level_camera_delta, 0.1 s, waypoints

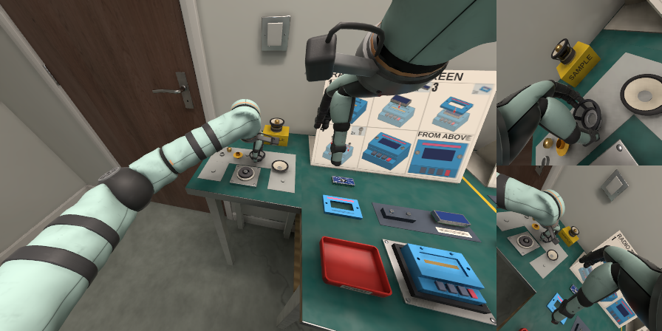R 121 148 223, 0 100 0, 10 0 99, 81, tips 13 -10 103, 18 89 104, 3 89 105. L 21 359 457, 0 100 0, -24 0 -97, 51, tips 13 -8 104, 20 -71 105, 5 -71 105. Camera 390, -2 67 74, 100 3 0

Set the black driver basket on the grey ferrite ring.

R499500500500500500500 L500498500499501500486t500489500i499507500m500506500
